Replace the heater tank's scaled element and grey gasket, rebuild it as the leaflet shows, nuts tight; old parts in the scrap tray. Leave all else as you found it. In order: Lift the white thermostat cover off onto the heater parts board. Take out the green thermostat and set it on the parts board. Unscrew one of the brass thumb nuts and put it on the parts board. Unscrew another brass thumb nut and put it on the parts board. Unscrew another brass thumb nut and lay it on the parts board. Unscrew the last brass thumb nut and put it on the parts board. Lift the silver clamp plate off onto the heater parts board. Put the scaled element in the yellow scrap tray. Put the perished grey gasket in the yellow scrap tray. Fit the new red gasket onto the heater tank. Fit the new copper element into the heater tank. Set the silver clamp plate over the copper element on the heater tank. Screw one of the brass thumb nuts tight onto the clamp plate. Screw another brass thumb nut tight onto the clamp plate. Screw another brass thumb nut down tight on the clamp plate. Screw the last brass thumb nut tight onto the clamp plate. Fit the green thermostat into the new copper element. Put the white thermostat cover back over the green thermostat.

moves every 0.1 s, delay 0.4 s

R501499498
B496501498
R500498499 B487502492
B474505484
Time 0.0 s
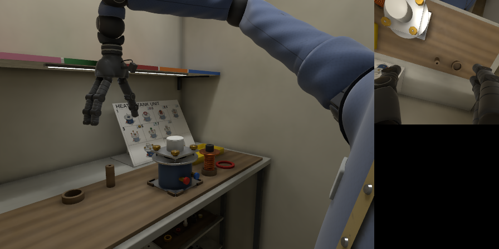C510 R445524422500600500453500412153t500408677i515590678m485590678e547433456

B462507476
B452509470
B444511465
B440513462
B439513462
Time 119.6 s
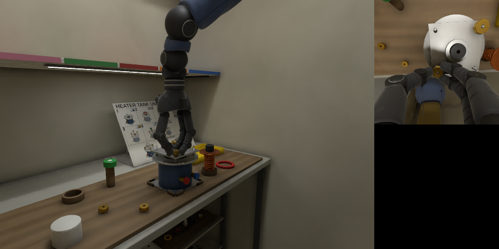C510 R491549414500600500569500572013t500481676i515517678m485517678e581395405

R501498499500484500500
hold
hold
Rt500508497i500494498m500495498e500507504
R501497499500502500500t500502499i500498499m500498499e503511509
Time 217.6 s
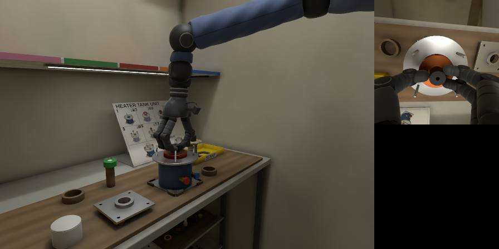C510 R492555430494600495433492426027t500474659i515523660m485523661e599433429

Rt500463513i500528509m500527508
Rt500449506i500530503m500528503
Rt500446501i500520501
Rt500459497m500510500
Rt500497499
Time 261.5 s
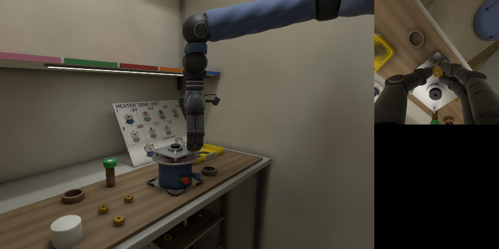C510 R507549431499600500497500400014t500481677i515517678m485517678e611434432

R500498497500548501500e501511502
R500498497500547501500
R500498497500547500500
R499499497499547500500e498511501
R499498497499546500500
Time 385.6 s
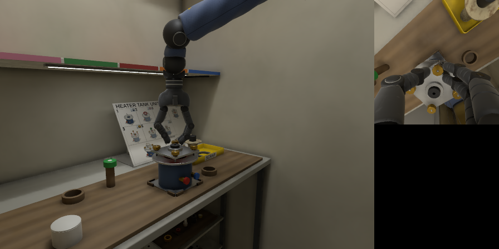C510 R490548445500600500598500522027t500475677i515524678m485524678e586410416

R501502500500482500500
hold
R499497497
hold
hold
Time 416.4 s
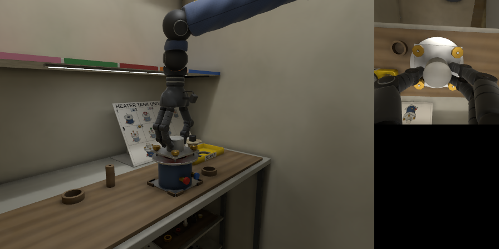C510 R491546430500600499431499427052t500462677i515536678m485536678e593421423

Rt500491500
hold
hold
hold
hold
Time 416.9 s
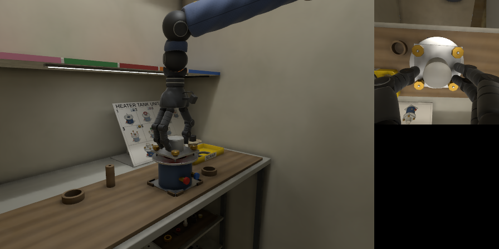C510 R491547430500600499432499427078t500448677i515549678m485549678e593421423

hold
R500495498
R500489498
R500482499
R500476499
R502467497501500500500
R504457494e506478494
R509455490e510475494
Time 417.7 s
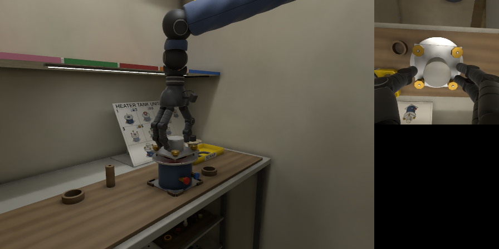C510 R491545430500600499431499427084t500446676i515552678m485552678e594420423

R517458484
R522470479
R522483478500500499500
R519492481
R514497485
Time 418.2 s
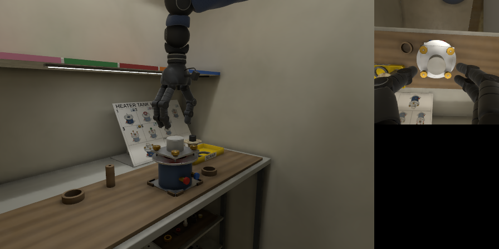C510 R493527428499600500432499427084t500446676i515552678m485552678e599409421

R508499490
hold
R501499498
hold
hold
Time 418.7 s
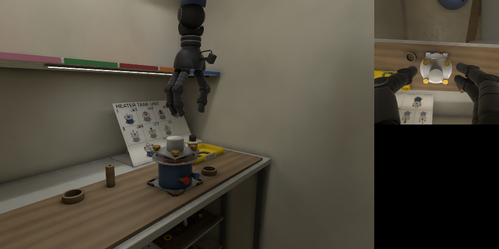C510 R504518419499600501432500427084t500446676i515552678m485552678e609404422

hold
hold
hold
hold
hold
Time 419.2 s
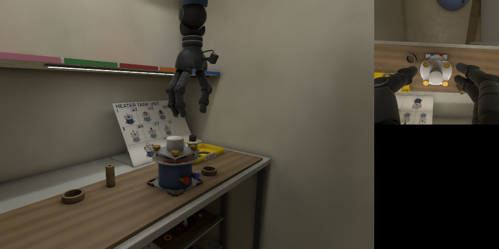C510 R504518418500600500432500427084t500446676i515552678m485552678e610404423

hold
hold
hold
hold
hold
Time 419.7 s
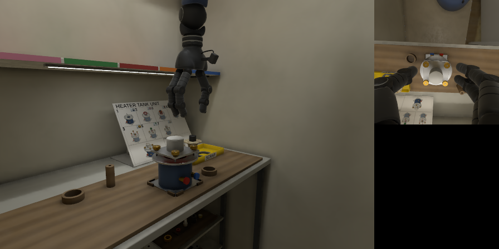C510 R504518418500600500432500427084t500446676i515552678m485552678e610404423

done
